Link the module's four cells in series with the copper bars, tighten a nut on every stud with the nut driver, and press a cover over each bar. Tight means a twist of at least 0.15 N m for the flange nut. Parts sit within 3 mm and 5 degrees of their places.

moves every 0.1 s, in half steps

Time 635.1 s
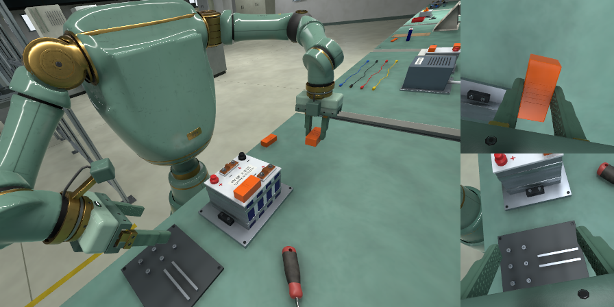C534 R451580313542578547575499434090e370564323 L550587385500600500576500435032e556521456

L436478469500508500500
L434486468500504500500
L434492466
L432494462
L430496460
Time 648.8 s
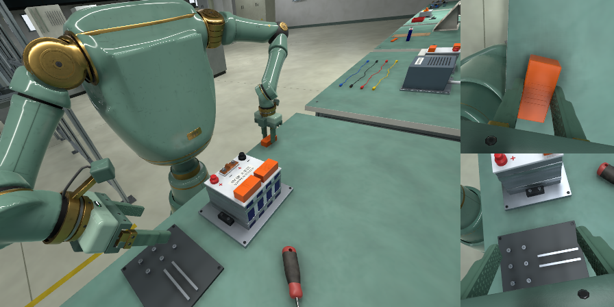C534 R451580313542578547575499434090e370564323 L524623445499600501567501426033e545529501

L497500500500500500490
hold
hold
hold
L500482500
L501464498
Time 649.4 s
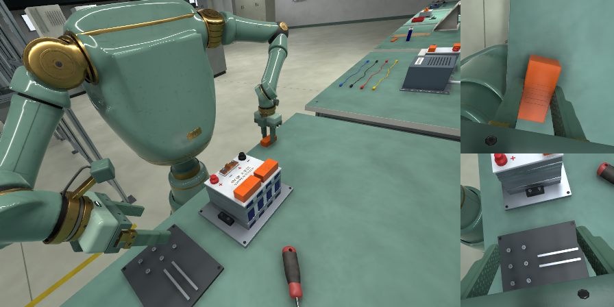C534 R451580313542578547575499434090e370564323 L524622445499600501567501426032e545528501

L499446494
L498438489
L492438477500498500500
L488444465
L483452451500496500500
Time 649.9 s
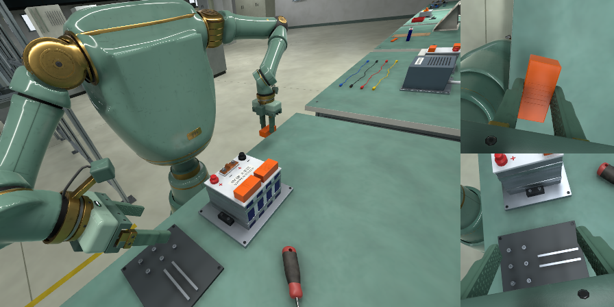C534 R451580313542578547575499434090e370564323 L522607440500600500568501427032e546524502

L483454444
L481454440500496500500
L482454443500496500500e528494432
L482456443500496500500
L482456443500496500500
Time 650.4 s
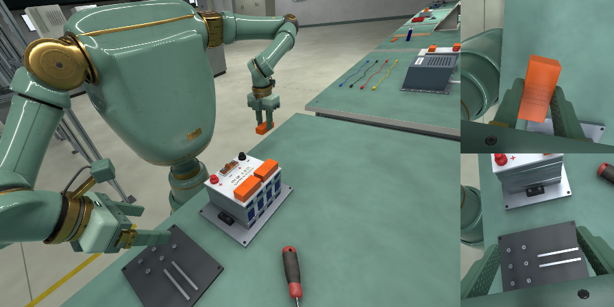C534 R451580313542578547575499434090e370564322 L518596425500600500571500429032e553524486

L480456442500496500500
L480458442500496500500
L478462441500496500500
L475468441499496502500
L471478440
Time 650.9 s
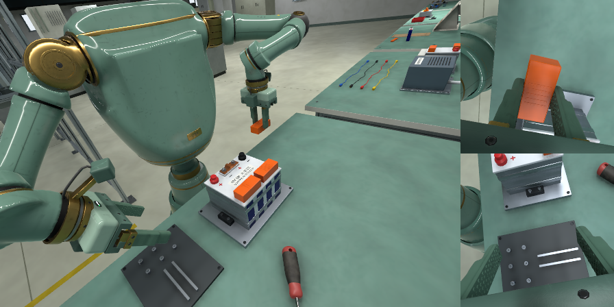C534 R451580313542578547575499434090e370564322 L513585410500600501573501432032e556522466

L465486441500498500500
L458492441
L453496442
L453500442
L454500441
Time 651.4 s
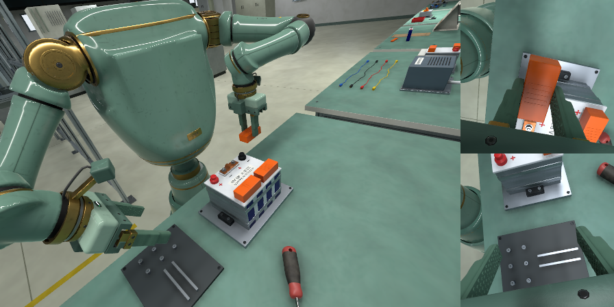C534 R451580313542578547575499434090e370564322 L502583394500600501574501433032e554524444

L454498441
L452498439
L453500442
L453504445
L457512450
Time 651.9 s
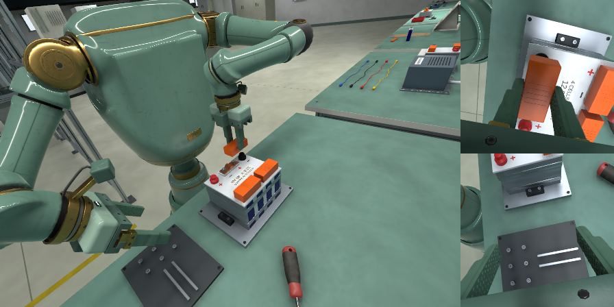C534 R451580313542578547575499434090e370564322 L490584379500600501574501433032e545525424

L463520455
L474524467
L484522481
L492512494
hold
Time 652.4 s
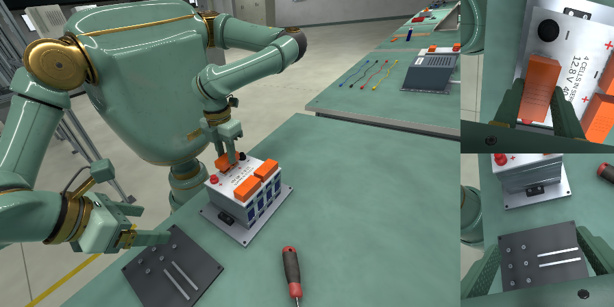C534 R451580313542578547575499434090e370564322 L484589371500600501574501433032e540529417

hold
hold
L500502500
L500506503
L500510503
L500512503
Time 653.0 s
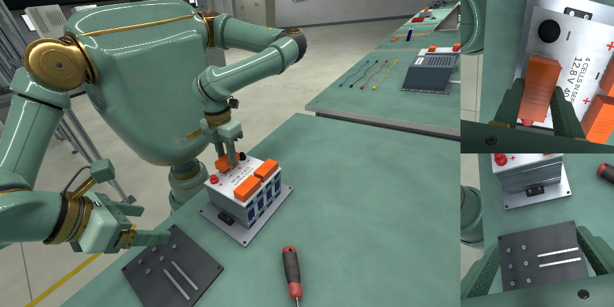C534 R451580313542578547575499434090e370564322 L484590371500600501574501433032e540529417

L500512503e498516506
L500512503
L500510500
L500506500
hold
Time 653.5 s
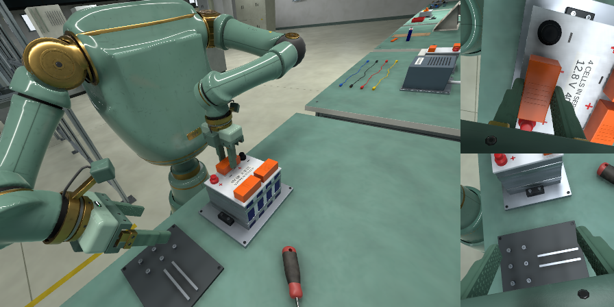C534 R451580313542578547575499434090e370564323 L484593371500600501574501433032e539532418

hold
L499500502
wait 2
L500502500
L499502502
L499502502
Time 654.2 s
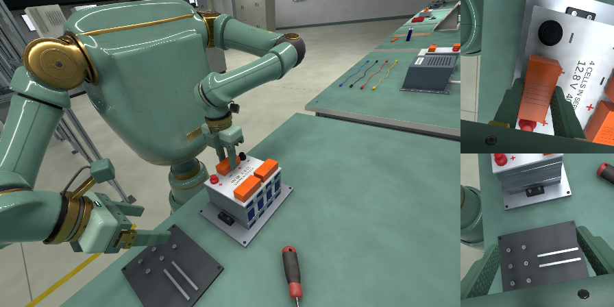C534 R451580313542578547575499434090e370564323 L484593371500600501574501433032e539532418

L499502502
L500504500
L500504500
L499504502
hold
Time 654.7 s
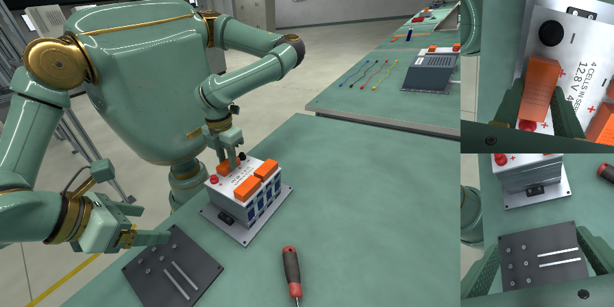C534 R451580313542578547575499434090e370564323 L484595371500600501574501433032e539533418

L502502501
L502504501
L500504500
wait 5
L500506503
hold
L500508503
hold
hold
hold
hold
L500500500
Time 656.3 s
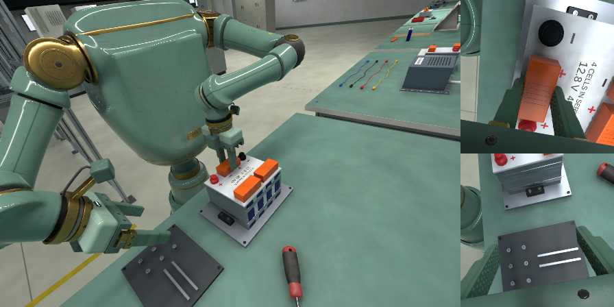C534 R451580313542578547575499434090e370564323 L484595371500600501574501433032e539533418

L500502503500500500514
hold
hold
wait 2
L500500500
L500498500
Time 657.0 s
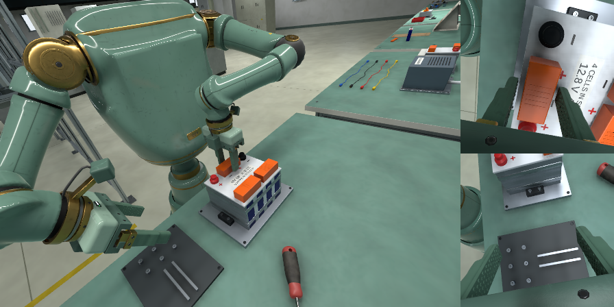C534 R451580313542578547575499434090e370564323 L484595372500600501574501433046e539533418

L500486500
L500470500
L500454500
L500444503500500500510
L502438501
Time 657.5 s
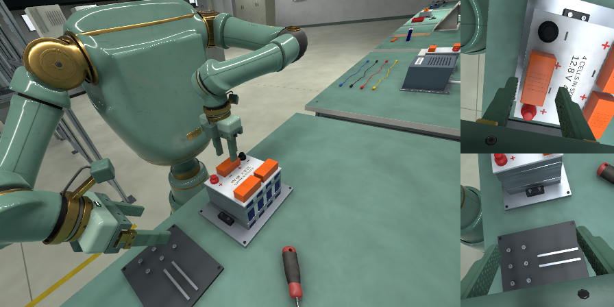C534 R451580313542578547575499434090e370564323 L484585372500600500574501433056e540528417

L501438498500500500520
L501440498
L501440498500500500510
L501440498
L502440497500500500510
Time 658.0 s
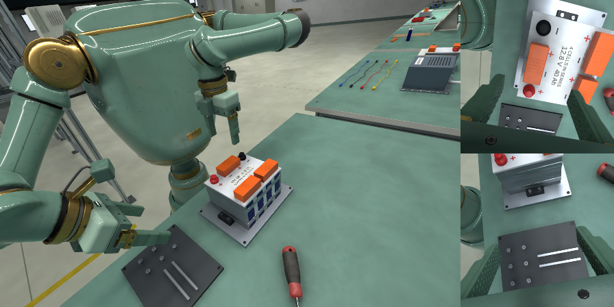C534 R451580313542578547575499434090e370564323 L485569371499600500574500433086e541518417

L502442497e500468497
L504444498500500500504
L503456500
L503472500
L503486500
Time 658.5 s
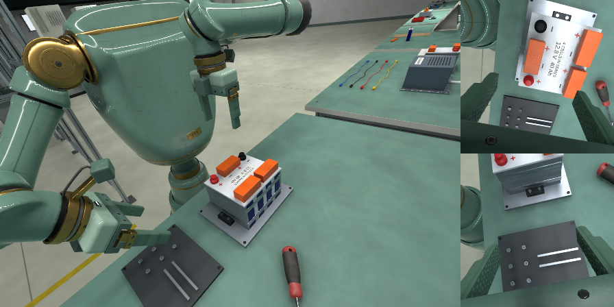C534 R451580313542578547575499434090e370564323 L486558370499600500574500433090e541510416

hold
hold
hold
hold
hold
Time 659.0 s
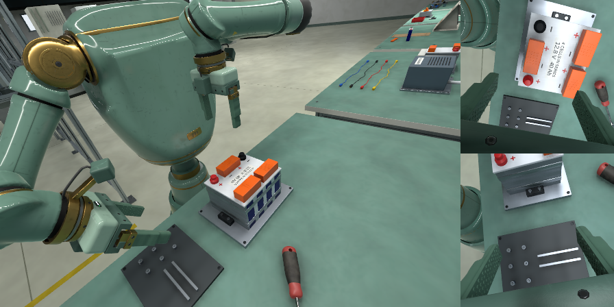C534 R451580313542578547575499434090e370564323 L486558370500600500574500433090e542510417

hold
hold
hold
hold
hold
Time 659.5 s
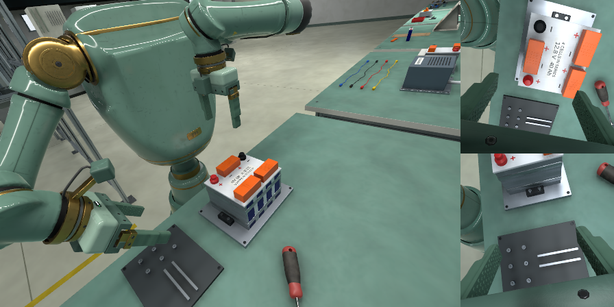C534 R451580313542578547575499434090e370564323 L486558370500600500574500433090e542510417

done
